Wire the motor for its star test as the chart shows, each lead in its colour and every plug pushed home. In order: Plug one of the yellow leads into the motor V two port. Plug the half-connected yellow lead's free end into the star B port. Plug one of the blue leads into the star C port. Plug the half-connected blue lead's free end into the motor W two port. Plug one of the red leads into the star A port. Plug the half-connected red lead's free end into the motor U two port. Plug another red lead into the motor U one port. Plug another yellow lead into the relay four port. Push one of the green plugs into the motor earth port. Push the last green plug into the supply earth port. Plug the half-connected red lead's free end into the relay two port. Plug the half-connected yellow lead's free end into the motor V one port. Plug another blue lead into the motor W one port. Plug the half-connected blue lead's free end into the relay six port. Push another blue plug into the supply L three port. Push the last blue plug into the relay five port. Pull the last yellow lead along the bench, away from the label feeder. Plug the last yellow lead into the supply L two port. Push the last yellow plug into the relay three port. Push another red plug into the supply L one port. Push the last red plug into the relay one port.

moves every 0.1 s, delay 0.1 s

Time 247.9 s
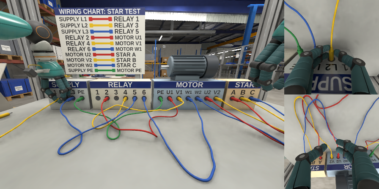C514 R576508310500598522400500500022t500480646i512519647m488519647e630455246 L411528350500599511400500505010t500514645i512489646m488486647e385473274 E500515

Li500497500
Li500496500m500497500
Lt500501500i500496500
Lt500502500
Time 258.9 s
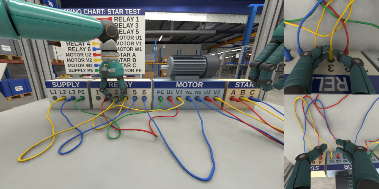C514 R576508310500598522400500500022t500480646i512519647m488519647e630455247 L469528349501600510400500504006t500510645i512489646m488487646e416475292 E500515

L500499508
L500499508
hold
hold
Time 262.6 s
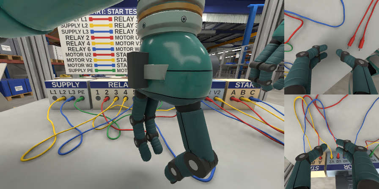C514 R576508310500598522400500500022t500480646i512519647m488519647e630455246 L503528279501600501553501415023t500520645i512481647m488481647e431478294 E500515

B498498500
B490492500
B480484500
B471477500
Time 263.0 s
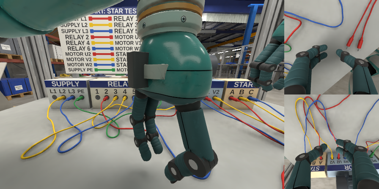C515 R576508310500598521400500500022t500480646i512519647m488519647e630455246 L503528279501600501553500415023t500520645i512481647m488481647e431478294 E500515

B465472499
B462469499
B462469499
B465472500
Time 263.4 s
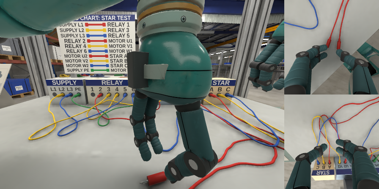C514 R576508310500598522400500500022t500480646i512519647m488519647e628455249 L503528279501600501553500415023t500520645i512481647m488481647e429478296 E500515

B472478500
B481485500
B491493500
hold
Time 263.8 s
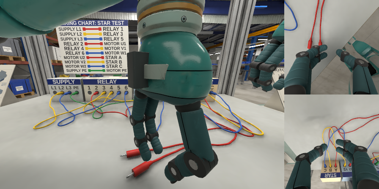C514 R576508310500598522400500500022t500480646i512519647m488519647e629455247 L503528279500600501553501415023t500520645i512481647m488481647e430479295 E500515

hold
hold
hold
hold
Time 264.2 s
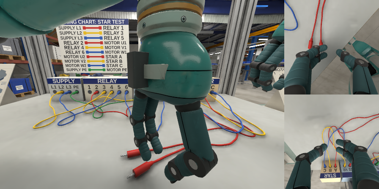C514 R576508310500598522400500500022t500480646i512519647m488519647e630455246 L503528279501600501553500415023t500520645i512481647m488481647e431478294 E500515

hold
hold
L499489502
L496480504
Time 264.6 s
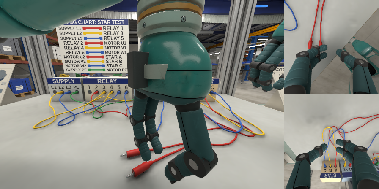C514 R576508310500598522400500500022t500480646i512519647m488519647e630455246 L503528279501600501553500415023t500520645i512481647m488481647e431478294 E500515

L488487513
L482502520499500501500
L484513517
L491517509
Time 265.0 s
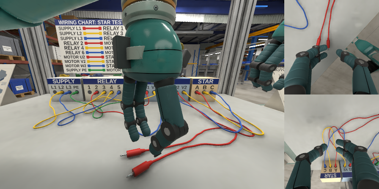C514 R576508310500598522400500500022t500480646i512519647m488519647e630455246 L498524285500600500553500415023t500520645i512481647m488481647e426476294 E500515

L497512504
hold
L500500500
hold
L500501500
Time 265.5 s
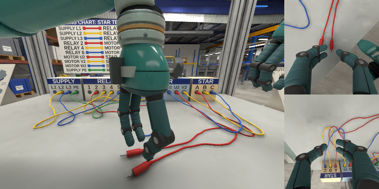C514 R576508310500598522400500500022t500480646i512519647m488519647e630455246 L497528287500600500553500415023t500520645i512481647m488481647e423478293 E500515

L501506500
L501511500
L501515500500499500500
L501516500
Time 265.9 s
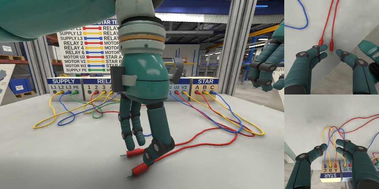C514 R576508310500598522400500500022t500480646i512519647m488519647e630455246 L497531287500600500553500415023t500520645i512481647m488481647e423480293 E500515

L501517500
L500517500
L500513500
L500507500
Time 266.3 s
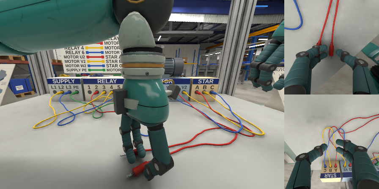C514 R576508310500598522400500500022t500480646i512519647m488519647e630455246 L497539287500600500554500416023t500520645i512481647m488481647e423484292 E500515

L500503500
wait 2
L500502500
L500503500
hold
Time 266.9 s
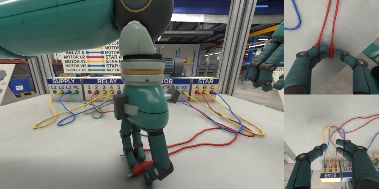C514 R576508310500598522400500500022t500480646i512519647m488519647e630455246 L497540287500600500554500416022t500520645i512481646m488481647e423485292 E500515

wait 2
Lt500496500i500504500m500505500
hold
Lt500496500
Lt500496500i500504500m500505500
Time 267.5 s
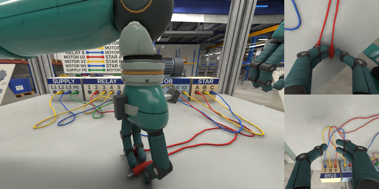C514 R576508310500598522400500500022t500480646i512519647m488519647e630455246 L497540287500600501554500416017t500518645i512484646m488485646e423485292 E500515

Lt500496500i500504500m500504500
Lt500496500i500504500m500504500
Lt500496500i500504500m500504500
Lt500501500i500504500m500499500
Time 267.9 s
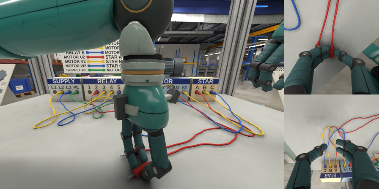C514 R576508310500598522400500500022t500480646i512519647m488519647e630455246 L497540287500600500554500416010t500515645i512487646m488488647e423485292 E500515

Lt500497499i500502499m500502499
Lt500493497i500504498m500505498
Lt500488495i500506497m500508497
L499499500
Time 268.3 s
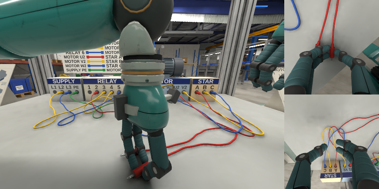C514 R576508310500598522400500500022t500480646i512519647m488519647e630455246 L497540287500600500554500416009t500514645i512489646m488489646e423486292 E500515

L500493500t500490496
L500480500i500507497
L500466500
L500462500
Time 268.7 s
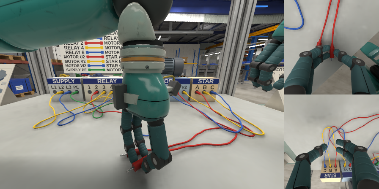C514 R576508310500598522400500500022t500480646i512519647m488519647e630455246 L497534287500600500554500416008t500513645i512489646m488489646e423483292 E500515

L500468500499500500500
L500479501
L500491501
hold
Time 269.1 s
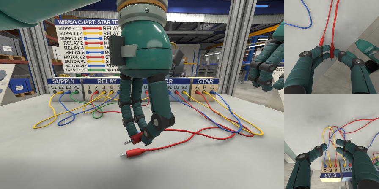C514 R576508310500598522400500500022t500480646i512519647m488519647e630455246 L497522287500600500554500416008t500513645i512489646m488489646e424476293 E500515

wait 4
L500501501
hold
hold
hold
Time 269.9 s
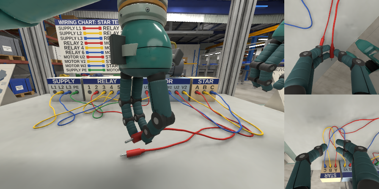C514 R576508310500598522400500500022t500480646i512519647m488519647e630455246 L497522287500600500554500416008t500513645i512489646m488489646e424476293 E500515

B504502500
B514508500
B528516501
B539522501
B544525501
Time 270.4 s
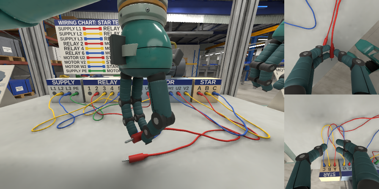C514 R576508310500597522400500500022t500480646i512519647m488519647e629455247 L497522287500600500554500416008t500513645i512489646m488489646e423476294 E500515

B542523500
B532518500
B519510500
hold
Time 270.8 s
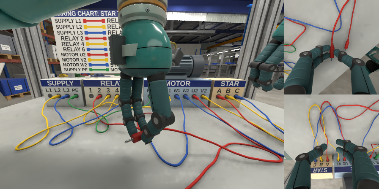C515 R576508310500598521400500500022t500480646i512519647m488519647e630455246 L497523287500600499554499416008t500513645i512489646m488489646e424476292 E500515

hold
hold
hold
hold
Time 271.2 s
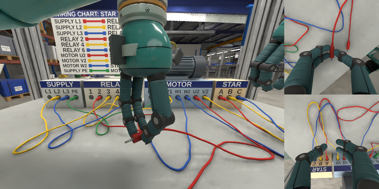C514 R576508310500598522400500500022t500480646i512519647m488519647e629455247 L497522287500600500554500416008t500513645i512489646m488489646e424476294 E500515

hold
hold
hold
hold
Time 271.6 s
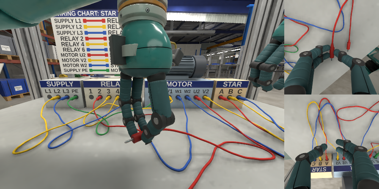C514 R576508310500598522400500500022t500480646i512519647m488519647e630455246 L497523287500600500554500416008t500513645i512489646m488489646e424476293 E500515

hold
L488495508500507500500
L475491515500515500500
L463492522500521500500
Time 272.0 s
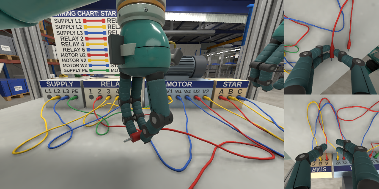C514 R576508310500598522400500500022t500480646i512519647m488519647e630455246 L495522288500600500550500414008t500513645i512489646m488489646e422475293 E500515

L458495525500524500500
L456496527500526501500
L455497528500527501500
L455498528500527501500
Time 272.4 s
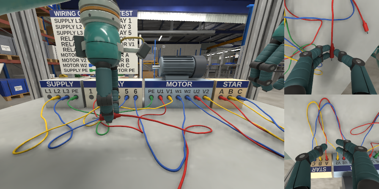C514 R576508310500598522400500500022t500480646i512519647m488519647e630455246 L478519298499600500519500402008t500513645i512489646m488489646e406473288 E500515

L455499527500526501500
L455499527500526501500
L455500528500527500500
L455500528500528500500
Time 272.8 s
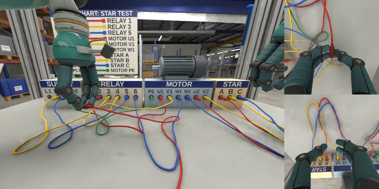C514 R576508310500598522400500500022t500480646i512519647m488519647e630455246 L459518310498600500480500402008t500513645i512489646m488489646e393472281 E500515

L455501528501527501500
L455502527501527501500
L455502527501527500500
L455502527501527500500
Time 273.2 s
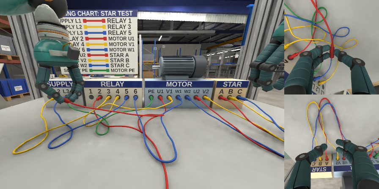C514 R576508310500598522400500500022t500480646i512519647m488519647e630455246 L439518322498600501444500417008t500513645i512489646m488489646e384471274 E500515

L455503528501527501500e491495491
L455504527501527501500
L455504527501527501500
L456506527501527500500
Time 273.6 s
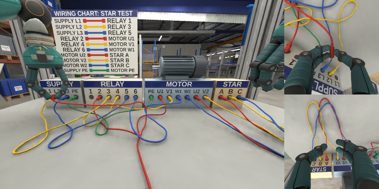C514 R576508310500598522400500500022t500480646i512519647m488519647e630455246 L420519334498600503416500446008t500513645i512489646m488489646e381470270 E500515

L456507527501527500500
L456511527501527500500
L459513525502525501500
L470515518501519501500
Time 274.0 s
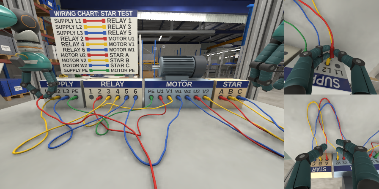C514 R576508310500598522400500500022t500480646i512519647m488519647e630455246 L401522345500600504402501482008t500513645i512489646m488489646e382471271 E500515

L482513510501511501500
L493508505501505500500
Lt500492497m500508497
hold
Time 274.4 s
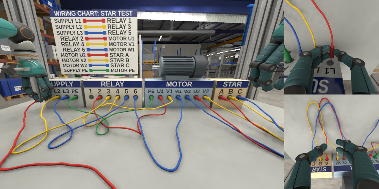C514 R576508310500598522400500500022t500480646i512519647m488519647e630455246 L391528350500600505400500500008t500513645i512489646m488489646e384473274 E500515

hold
hold
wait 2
L501500499
hold
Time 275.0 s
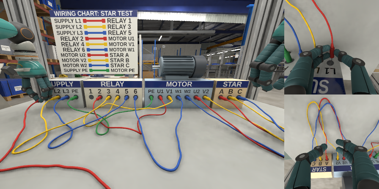C514 R576508310500598522400500500022t500480646i512519647m488519647e630455246 L391528351500600505400500501008t500514645i512489646m488490646e384473274 E500515

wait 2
L501499501500501500500t500488495i500509497m500510496
L502499503500503500500t500487494i500510496
L502499503500503500500m500511495
L501500503
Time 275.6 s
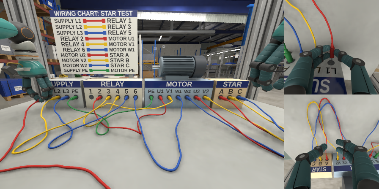C514 R576508310500598522400500500022t500480646i512519647m488519647e630455246 L392527351500600505400500503007t500513645i512489646m488490646e385473274 E500515

L500500503
L500500503
L500500504
L500500505
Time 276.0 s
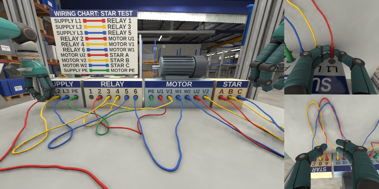C514 R576508310500598522400500500022t500480646i512519647m488519647e630455246 L392527352500600505400500504007t500513645i512489646m488490646e386473275 E500515

L500500505
L500500506
L500500505
hold
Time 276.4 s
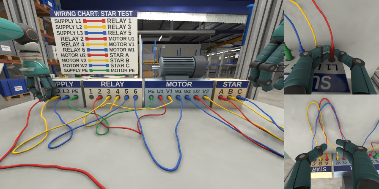C514 R576508310500598522400500500022t500480646i512519647m488519647e630455247 L392527354501600505400500504007t500513645i512489646m488490646e388474277 E500515

L500500502
hold
hold
L500500501t500491496i500507497m500507497
L500500499t500497499i500502499m500502499
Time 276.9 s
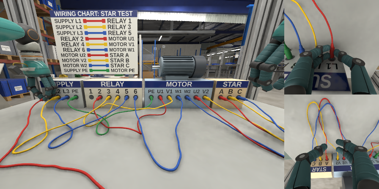C514 R576508310500598522400500500022t500480646i512519647m488519647e630455247 L392527354501600505400500504007t500513645i512489646m488490646e389473278 E500515

L499502497505500500500t500501500i500499500m500499500
L498504495509500500500t500502500i500498500m500498500
L498503495
L499502497502500500500
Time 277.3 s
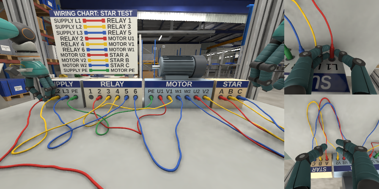C514 R576508310500598522400500500022t500480646i512519647m488519647e630455246 L392528354500599512400500504010t500515645i512487646m488488646e383474273 E500515

hold
Lt500499500
Lt500497501i500503501m500499501
L499500499500501500500
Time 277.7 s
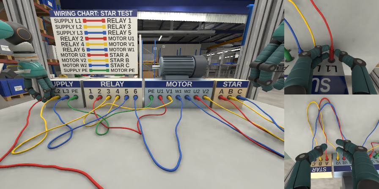C514 R576508310500598522400500500022t500480646i512519647m488519647e630455246 L392528353500599514400500504012t500515645i512487646m488487646e382474271 E500515

L499500500499502499500t500496500i500504500m500499500
Lt500499499i500501499m500501499
Lt500490495i500508496m500509496
L500499500499499500500t500481491i500515493m500516494
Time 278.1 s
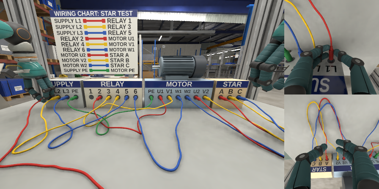C514 R576508310500598522400500500022t500480646i512519647m488519647e630455246 L392528353501599513400501506010t500513646i512488647m488486647e382474272 E500515

L500499501498499501500t500475486i500520490m500520491
L501499502498499501500t500477487
L500500504t500477487i500519491
L500500506
